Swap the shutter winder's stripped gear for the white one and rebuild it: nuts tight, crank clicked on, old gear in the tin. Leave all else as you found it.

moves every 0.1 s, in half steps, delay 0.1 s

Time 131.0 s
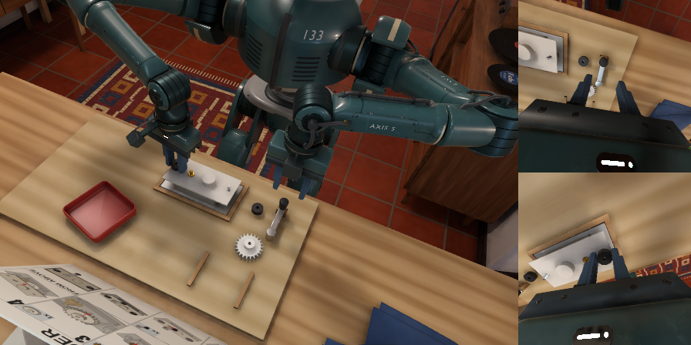C551 R471673393500600500411500546026e420598444 L531657368499600500592501461045e607602366

R502498500500388500500e496510499
R502496500500390500500
R500496500500390500500
R500496500500390500500
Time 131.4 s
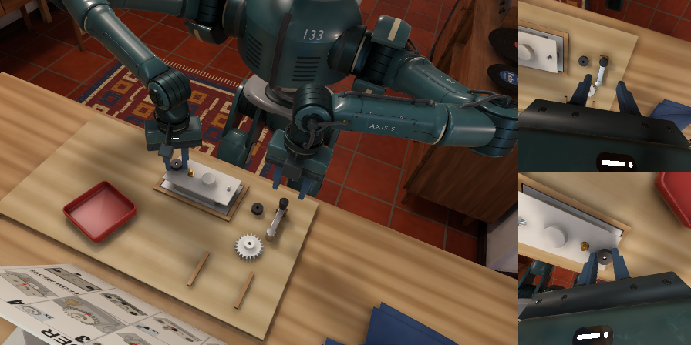C551 R471673393500600500409500458026e419602444 L531657367499600500592501461045e607602366

R500496500500390500500e498506502
R500496500500390500500
R500496500500390500500
R500496500500390500500
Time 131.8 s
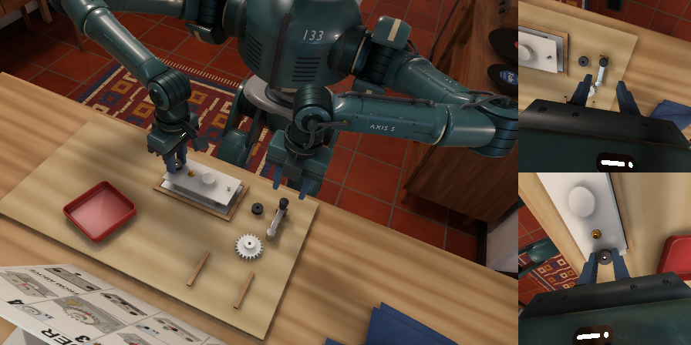C551 R471673393500600500467500405026e418604444 L531657367499600500592501461045e607602366

R500496500500390500500e498506500
R500496500500390500500
R500496500500388500500
R500496500500390500500
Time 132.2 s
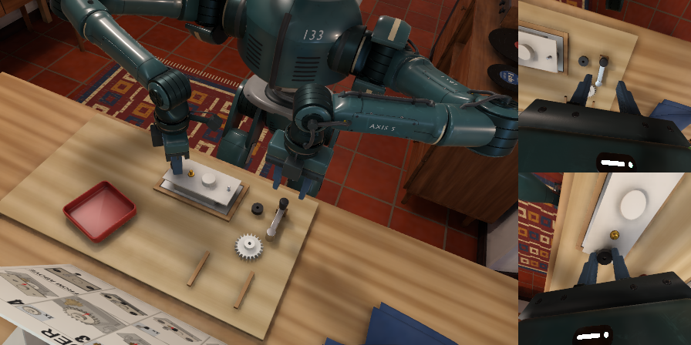C551 R471673393500600500546500411026e417607444 L531657367499600500592501461045e607602366

R500494500500390500500e498506502
R500494500500390500500
R500494500500390500500e500502500
R502494500500388500500
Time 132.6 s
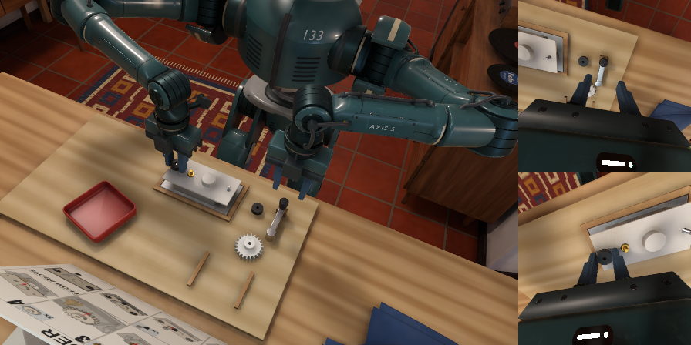C551 R471673393500600500596500471026e417608444 L531657367499600500592501461045e607602366

R502494500500394500500
R502494500500412500500
R500494500500436500500
R500496500500466498500
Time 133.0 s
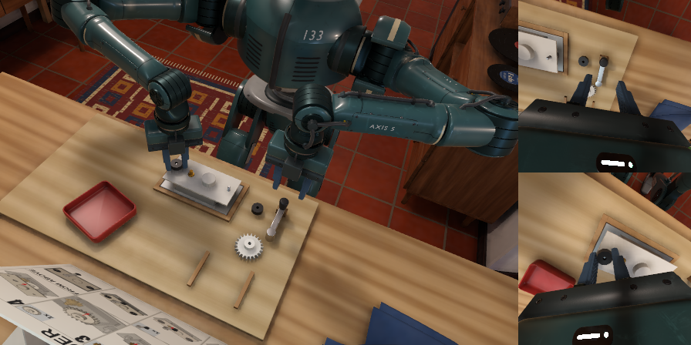C551 R471673393499600500592501540026e417610443 L531657367499600500592501461045e607602366

R500496500500488498500
hold
R502494502500500500500
hold
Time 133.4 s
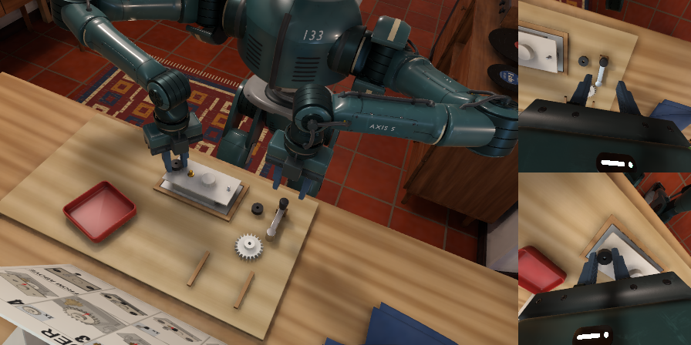C551 R471673393500600500587500549026e416610444 L531657367499600500592501461045e607602366

hold
R500494500500500500515
R500494500500500500507e502490500
hold
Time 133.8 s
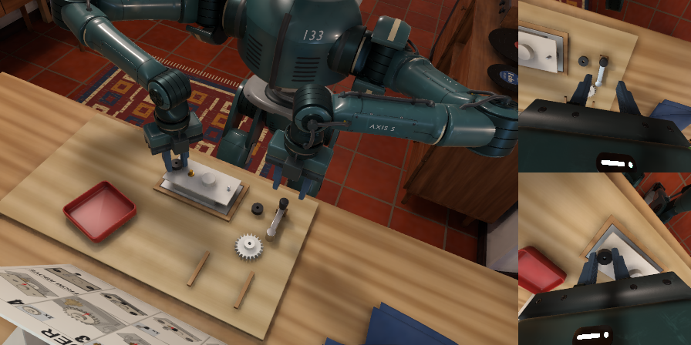C551 R471672393500600500587501549034e416609444 L531657368499600500592501461045e607602366

hold
hold
hold
R500502500500504500500
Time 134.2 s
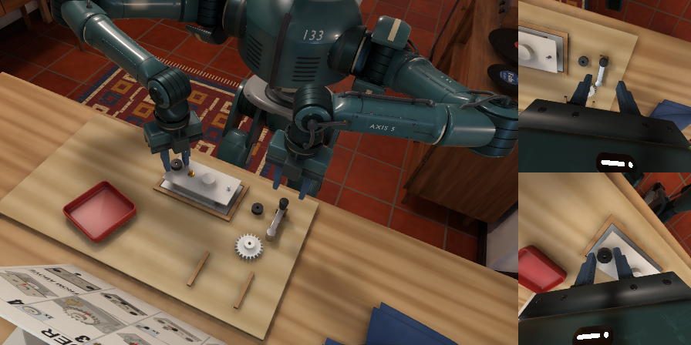C551 R471672393500600500587500549033e417609444 L531657368499600500592501461045e607602366

R500502500500522500500
R500502500500546500500
R500500500500576500500
R500500500500598500500e502490500
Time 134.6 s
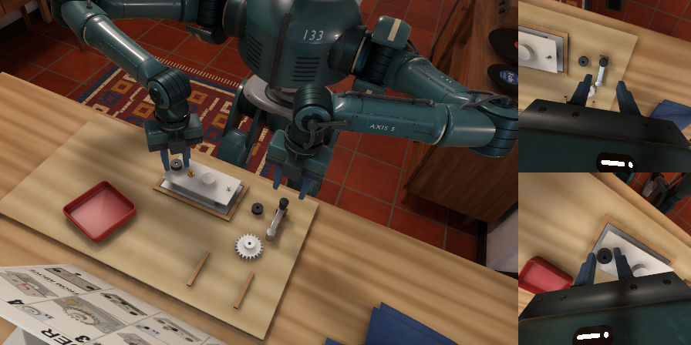C551 R471673393500600500598500519033e417609444 L531657368499600500592501461045e607602366

R500500500500608500500
R500500500500610500500
R500500500500610500500
R500500500500610500500e504486499
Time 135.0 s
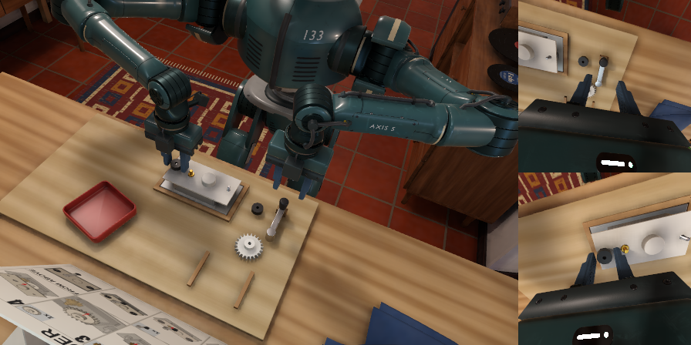C551 R471673393499600500582501442033e417608444 L531657368499600500592501461045e607602366

R500500500500610500500
R500500500498612500500
R500500500498610500500
R500500500500610500500e504484501
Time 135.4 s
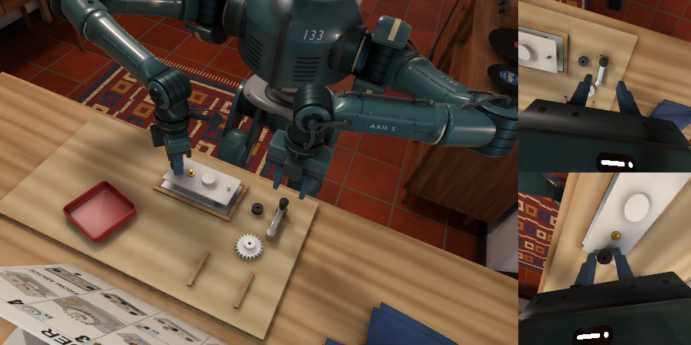C551 R471673393500600500515500401033e417605444 L531657368499600500592501461045e607602366

R500500500500610500500
R500500500500610500500
R500500500500608500500
R500500500500610500500e504486501
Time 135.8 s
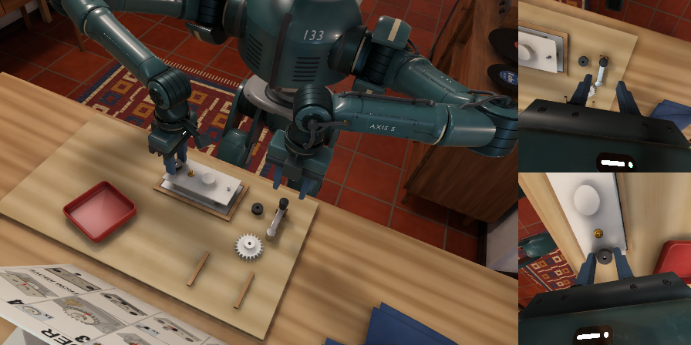C551 R471673393500600500439500421033e418603444 L531657368499600500592501461045e607602366

R500500500500610500500
R500502500500610500500
R500500500500610500500
R500500500500610500500e506482499
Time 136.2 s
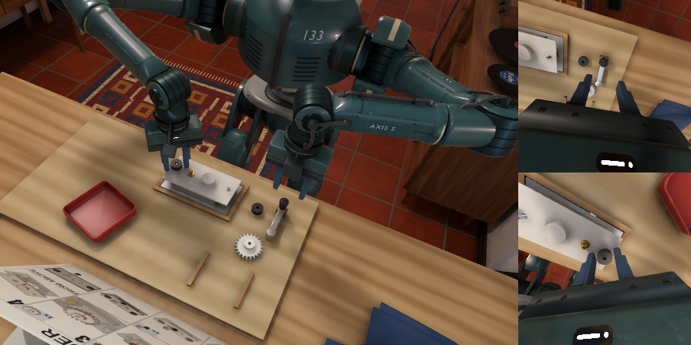C551 R471673393500600500401500490033e419600444 L531657368499600500592501461045e607602366

R500500500500610500500
R500500500500610500500
R500502502500610500500
R500500500500610500500e508482500
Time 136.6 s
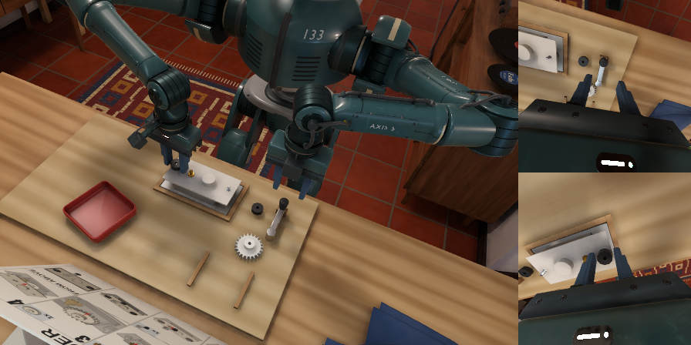C551 R471673393500600500424500565033e420597444 L531657368499600500592501461045e607602366

R502500500500610500500
R500500498500610500500
R500500500500610500500
R500500500500606500500e513480499
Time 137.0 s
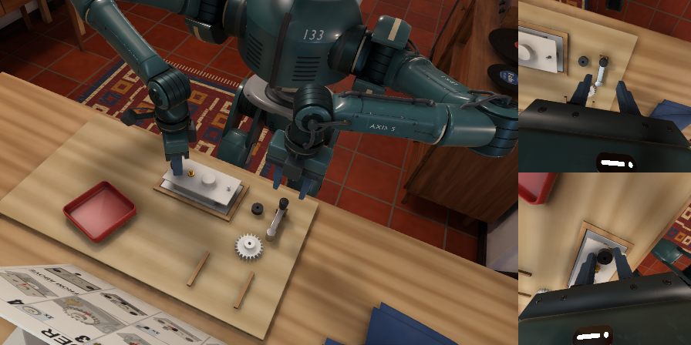C551 R471673393500600500494500600033e422594444 L531657368499600500592501461045e607602366

R502500500500588500500
R500498498500564500500
R500500500500534500500
R500500500500512500500
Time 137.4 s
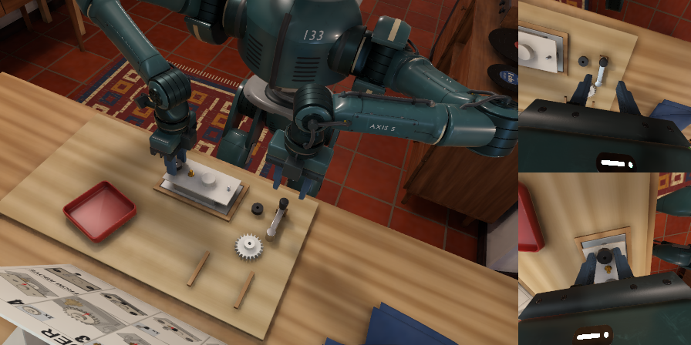C551 R471673393500600500541500591033e423591444 L531657368499600500592501461045e607602366

hold
R500500500500500500467
hold
hold
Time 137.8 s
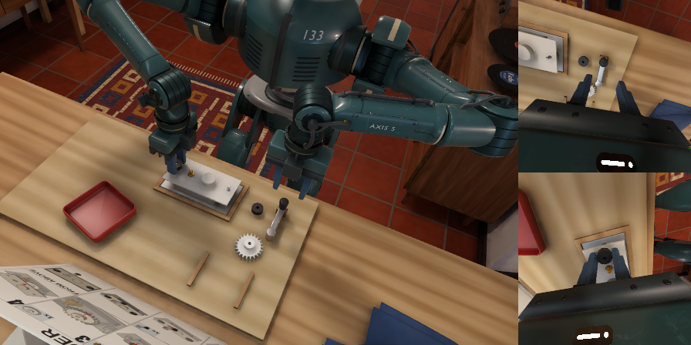C551 R471673393500600500542500591026e423591444 L531657368499600500592501461045e607602366

hold
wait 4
R500500500500476500500
R498500500500450500500
R498500500500424500500
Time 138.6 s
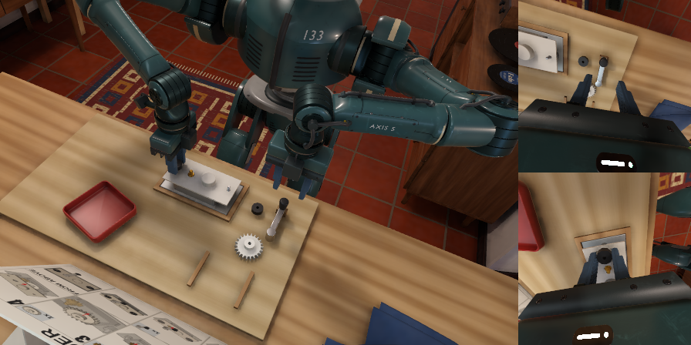C551 R471673393500600500526500597026e423592444 L531657368499600500592501461045e607602366

R498500500500404500500
R498500500500392500500e494514499
R498500498500388500500
R498500498500390500500
